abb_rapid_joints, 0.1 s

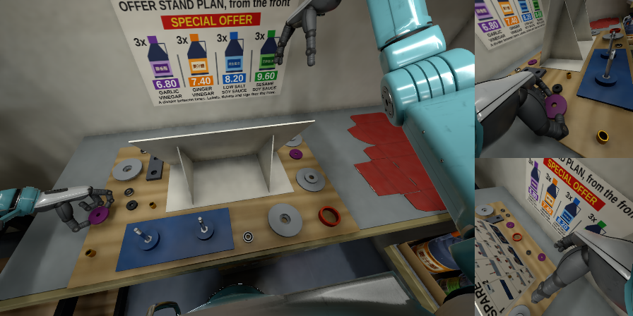R joints 94 23 -32 56 63 -111 9, 579 -231 361, -33 15 -93, 90 34 -26, 96, tips 15 -12 123, 21 106 124, 4 106 125. L joints 12 45 7 94 88 -90 -28, 388 339 47, -31 -35 -88, -75 66 0, 29, tips 17 -17 108, 16 -77 107, 6 -45 63. Torso joints 354. Base. Camera 130 -13 527, 65 -11 -75, -16 -99 0
T_ROB_R: MoveAbsJ [94.0,23.1,-32.5,55.6,62.9,-110.7,9.1], vmax, fine, tool0;
T_ROB_R: g_MoveTo 96.0;
T_ROB_R: Set_thumb [15.0,-12.0,123.1];
T_ROB_R: Set_index [21.2,105.7,124.2];
T_ROB_R: Set_middle [4.1,106.2,125.3];
T_ROB_L: MoveAbsJ [11.6,44.8,6.9,93.8,87.9,-89.7,-28.4], vmax, fine, tool0;
T_ROB_L: g_MoveTo 28.7;
T_ROB_L: Set_thumb [16.5,-16.8,107.6];
T_ROB_L: Set_index [16.1,-76.5,107.4];
T_ROB_L: Set_middle [6.0,-44.6,62.7];
Set_torso [353.6];
Set_base [0.0,0.0,0.0];

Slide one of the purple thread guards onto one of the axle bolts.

T_ROB_R: Set_thumb [15.0,-11.9,123.1];
T_ROB_L: MoveAbsJ [11.8,45.9,6.4,100.8,89.3,-92.2,-23.4], vmax, fine, tool0;
T_ROB_L: g_MoveTo 13.8;
T_ROB_L: Set_thumb [16.5,-26.4,105.5];
T_ROB_L: Set_index [17.4,-67.6,105.2];
T_ROB_L: Set_middle [6.0,-44.2,62.9];
